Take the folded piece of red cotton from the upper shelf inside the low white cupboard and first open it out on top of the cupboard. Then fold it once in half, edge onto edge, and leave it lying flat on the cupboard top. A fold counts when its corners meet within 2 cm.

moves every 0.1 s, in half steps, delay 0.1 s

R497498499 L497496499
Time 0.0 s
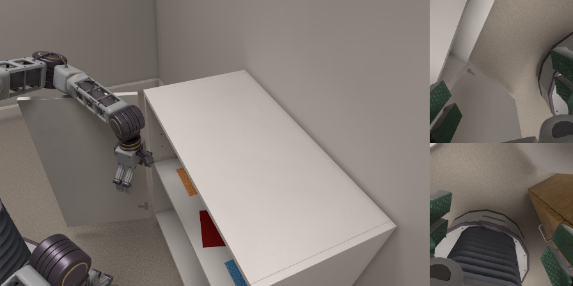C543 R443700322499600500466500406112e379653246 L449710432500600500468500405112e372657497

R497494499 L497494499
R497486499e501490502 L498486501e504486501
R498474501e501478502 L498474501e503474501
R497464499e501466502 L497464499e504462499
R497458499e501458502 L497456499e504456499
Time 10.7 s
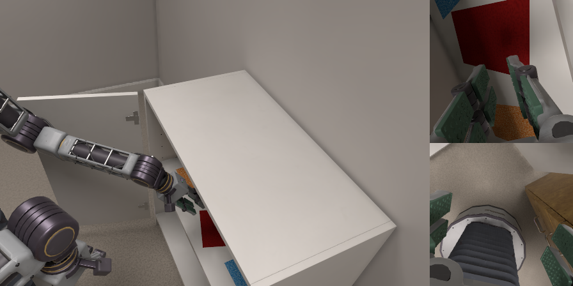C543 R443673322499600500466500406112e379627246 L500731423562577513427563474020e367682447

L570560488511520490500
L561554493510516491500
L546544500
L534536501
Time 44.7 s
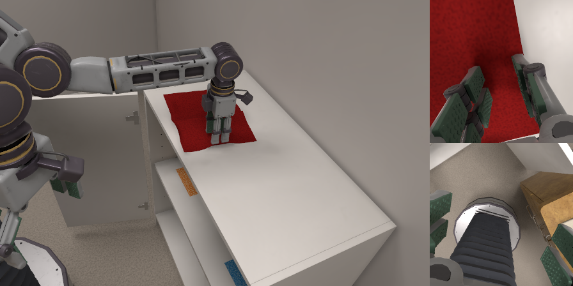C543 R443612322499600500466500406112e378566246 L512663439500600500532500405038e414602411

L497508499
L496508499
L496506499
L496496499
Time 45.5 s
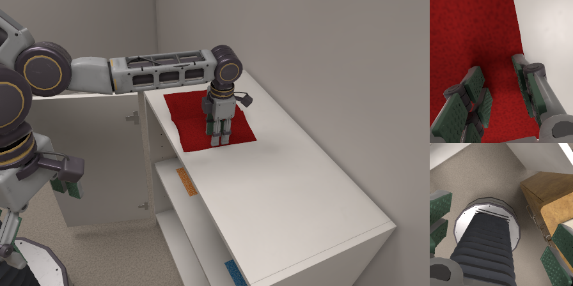C543 R443612322499600500466500406112e378566246 L512665439500600500532500405038e414602412

hold
hold
L497500499500500500492
hold
L494500502500500500490
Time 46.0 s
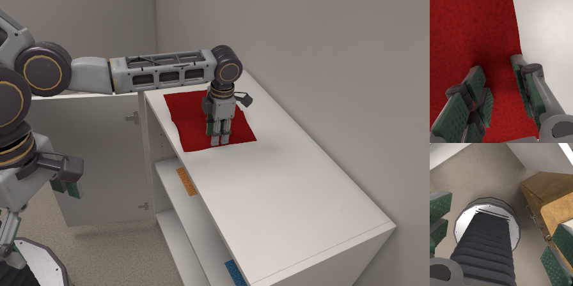C543 R443612322499600500466500406112e378566246 L512665439500600500532500405030e414602412

hold
L494500502500500500490
L496500501
L496498501501500502492
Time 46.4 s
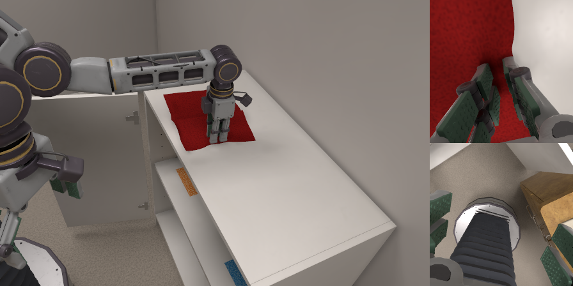C543 R443612322499600500466500406112e378566246 L512665439500600499532499405015e414602412

L496498501
L496498501502500499495
L494498502
L496496501
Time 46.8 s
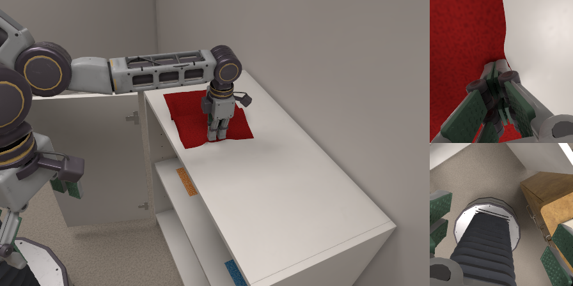C543 R443612322499600500467500406112e378566246 L512666440500600500532500405000e414602412

hold
hold
L499496496
L502498487
L504498480
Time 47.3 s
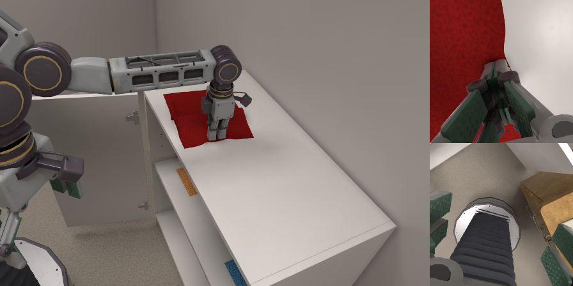C543 R443612322499600500466500406112e378566246 L512666440500600500532500405000e414602412

L503498476
L503498478
L503498478
L503498484
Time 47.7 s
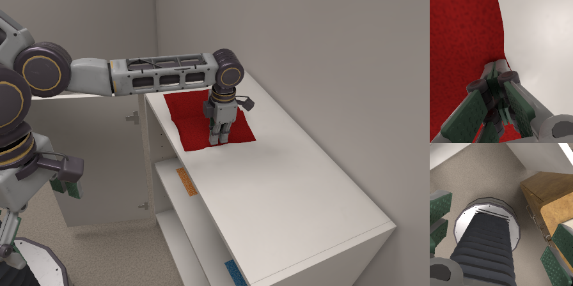C543 R443612322499600500466500406112e378566246 L513666435500600500532500405000e415601410

L499498492
hold
hold
L497482503498500501513
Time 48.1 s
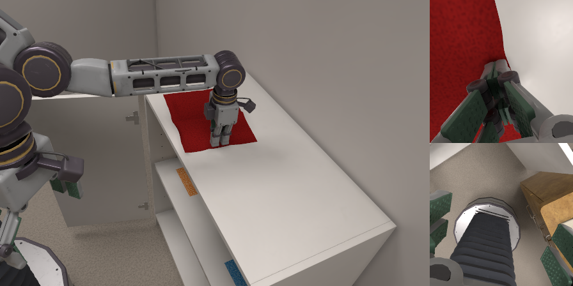C543 R443612322499600500466500406112e378566246 L514666434500600500532500405000e415601410

L494468508498500501538
L492470520
L487484523
L491492518
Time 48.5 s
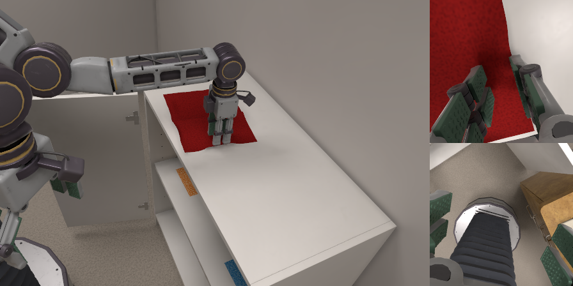C543 R443612322499600500466500406112e378566246 L513662436500600500532500405039e415601410

hold
hold
hold
L496498499
L496502499
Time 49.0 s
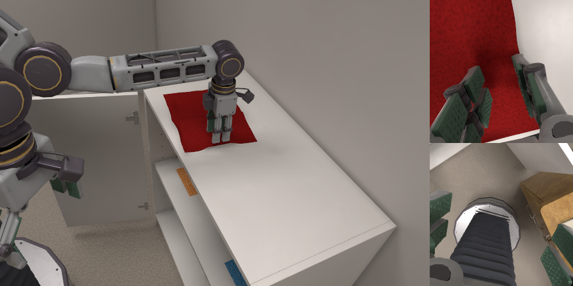C543 R443612322499600500466500406112e378566246 L513661438500600499532500405038e414602411

L496506499
L497508499
L497508499
L497506499
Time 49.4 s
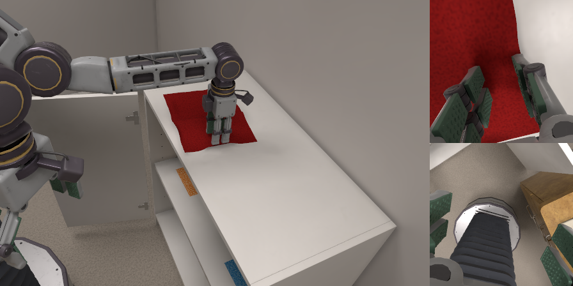C543 R443612322499600500466500406112e378566246 L512664438499600499532500405038e414602411

L496506499
L496506499
L497506499
L497496499
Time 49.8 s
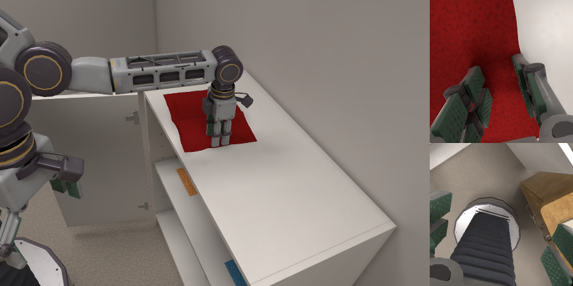C543 R443612322499600500466500406112e378566246 L513665438500600499532500405038e414602412

hold
L497496499
hold
hold
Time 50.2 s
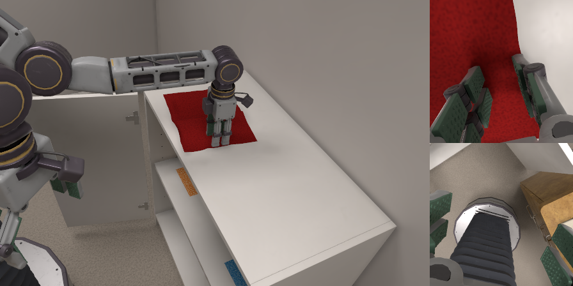C543 R443612322499600500466500406112e378566246 L513665438500600499532499405038e414602412

hold
L497498499
L497502499
L497504499
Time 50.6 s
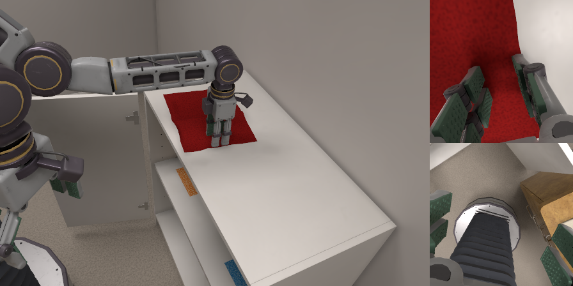C543 R443612322499600500466500406112e378566246 L513665438500600499532500405038e414602412

hold
L496504499500498500492
L496502499
L496502501502500499490
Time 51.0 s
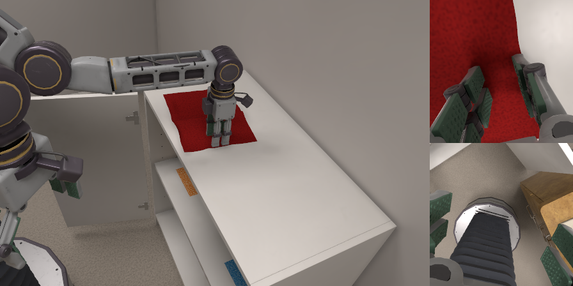C543 R443612322499600500466500406112e378566246 L512665438500600499533499406038e414602412

L496502501500500500493
L494504502500500500490
L494502502
L494502500501500502491
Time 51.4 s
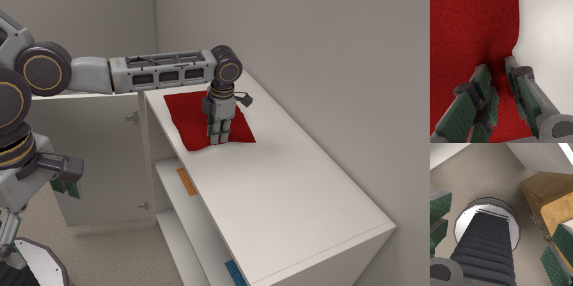C543 R443612322499600500466500406112e379566246 L512665439501600499533499406018e414602412

L494502502
L496502501500500500495
L496500501
L496500501
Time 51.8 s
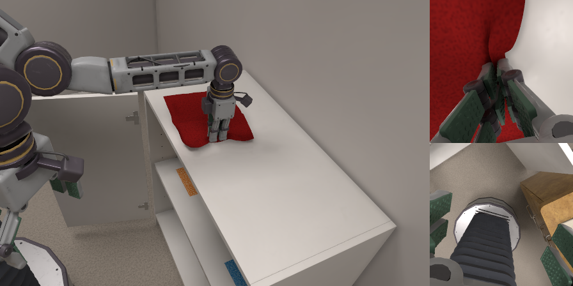C543 R443612322499600500466500406112e378566246 L512666439500600499533499406002e414602412

hold
hold
L494476508495502497500
L489456518490502495500
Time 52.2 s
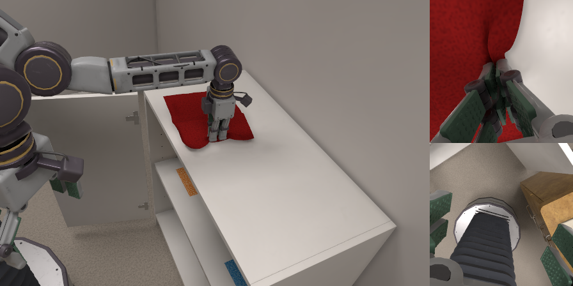C543 R443612322499600500466500406112e378566246 L512665439500600499533499406002e414602412

L488440529485500494500
L484436535482500495500
L481434546479500494500
L479442551479500492500
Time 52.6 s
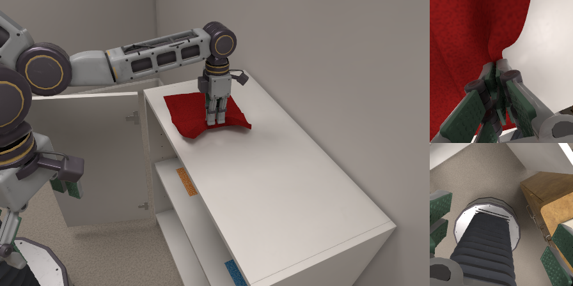C543 R443612322499600500466500406112e378566246 L509653446505599487532486406002e413603414

L479450559479500492500
L477462564477500495500
L474474569477500493500
L472488570477500493500
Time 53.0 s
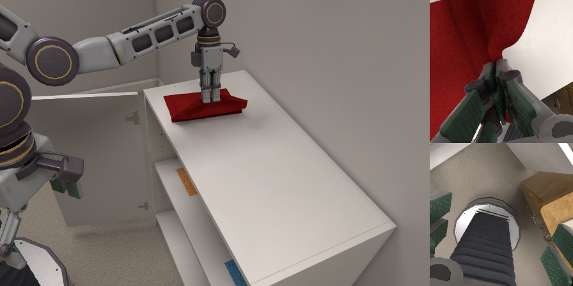C543 R443612322499600500466500406112e378566246 L505645460510595471531469410002e414602421

L474504568477500493500
L476518567479500492500
L474532563479500492500
L476540556479500492500
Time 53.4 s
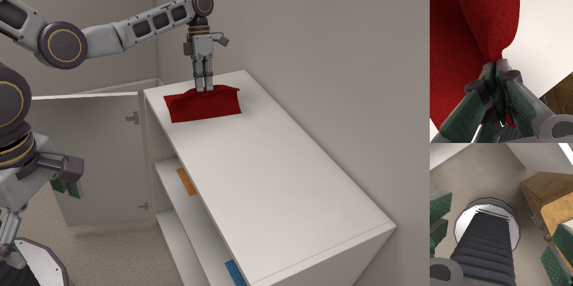C543 R443612322499600500466500406112e378566246 L500648475515588455528452417002e414600433

L481544544480498492500
L485544532483498493500
L488538521486500496500
L490528516491500497500
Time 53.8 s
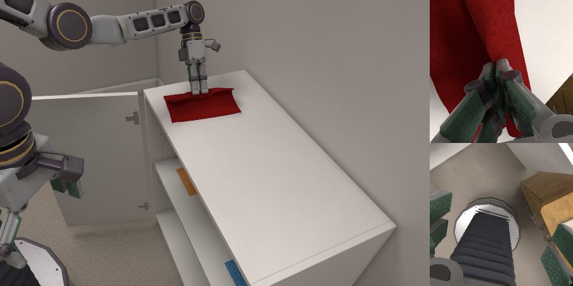C543 R443612322499600500466500406112e378566246 L497658484520579442526439425002e413595446

L492512509
L494500502499498498500
hold
hold
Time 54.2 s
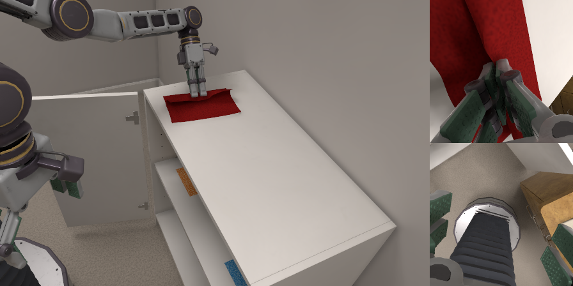C543 R443612322499600500467500406112e378566246 L496661486521577439525436428002e413592453

hold
L497494497500502500518
L497494497500502500538
L497492499
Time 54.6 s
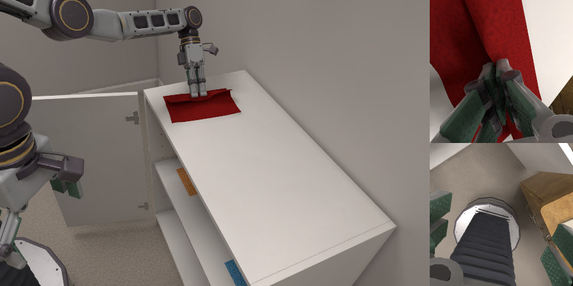C543 R443612322499600500466500406112e378566246 L496661485520577439524436427006e413592453

L496490499502498499500
L494478506509500503500
L490468509518500505504
L484460509523500505500
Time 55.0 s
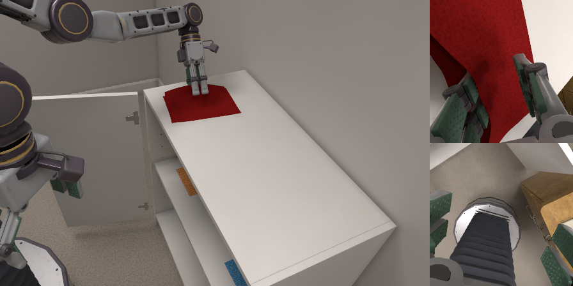C543 R443612322499600500466500406112e378566246 L496659487520580443526440424043e413593451

L478458505525500506500e496528455
L474460498525500505513
L468466487521498501500
L463470483519498500500
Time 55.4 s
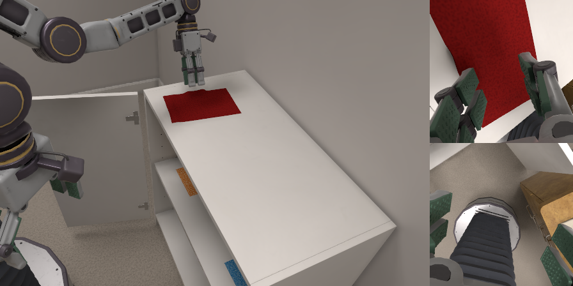C543 R443612322499600500466500406112e378566246 L491651488517590459528456415058e411601441

L462468481518500498514
L456466476520500498500
L453464473523498499500
L451460472525498498513
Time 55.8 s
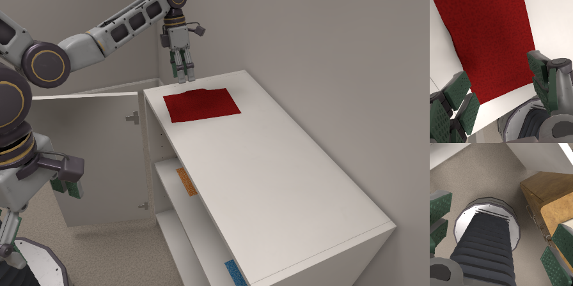C543 R443612322499600500466499406112e378566246 L483645483519594474529469409072e403610429

L445456472527498498500
L440454471528498497515
L445456472527498498500
L451462474525498498508
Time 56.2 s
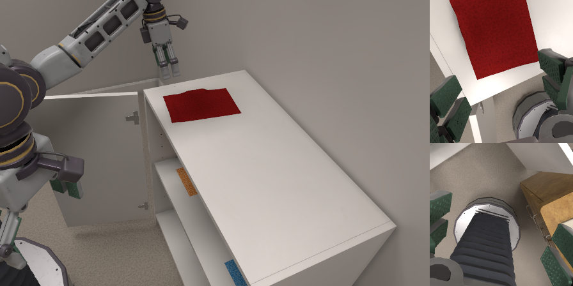C543 R443612322499600500466500406112e378566246 L471636477522597494530488406095e391618419

L460468480521498499500
L470476487515498499500
L485488492
hold
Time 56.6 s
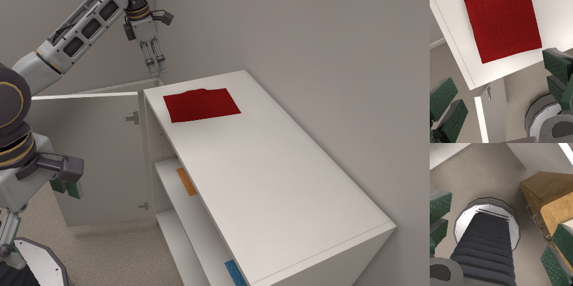C543 R443612322499600500466500406112e379566246 L464630473523597508532500405100e382622413

hold
hold
L518512511499500504485
L540530525497500509463
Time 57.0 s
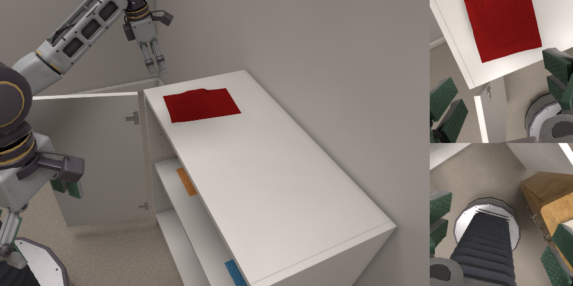C543 R443612322499600500467500406112e379566246 L464630474523597508532500405100e381622413

L555544534496500514500
L563550538496500514460
L566550540496500514465
L561546537496500512464
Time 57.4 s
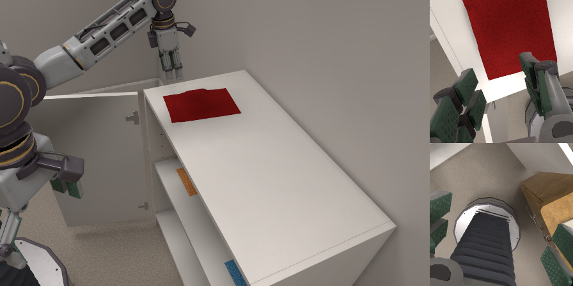C543 R443612322499600500466500406112e378566246 L477641481512599504532500405045e391618421

L555542533496500512500
L547538529497500509500
L545534527498500507494
L537540524498500507500
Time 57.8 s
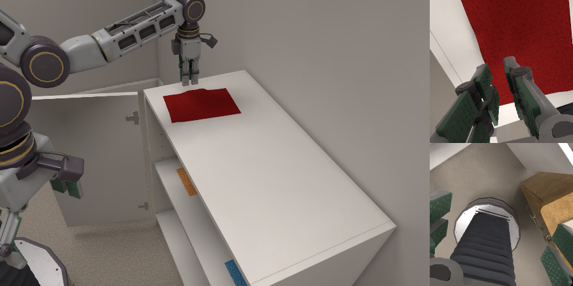C543 R443612322499600500466500406112e378566246 L489651489502600501532500405016e403610431

L524544515
L511542507500500500500
L500534500
L497528497
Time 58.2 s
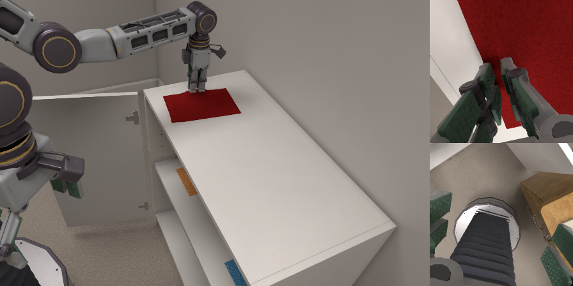C543 R443612322499600500467500406112e378566246 L495661492499600499532500405012e409603437

L497522497
L497512499
hold
hold
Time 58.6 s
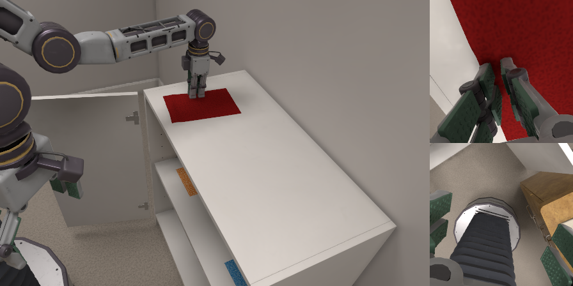C543 R443612322499600500466500406112e378566246 L494666492499600500532500405012e409604438

hold
L495468497
L492438496501500497513
L482426489503500495500e492514475
L470430480503500495535
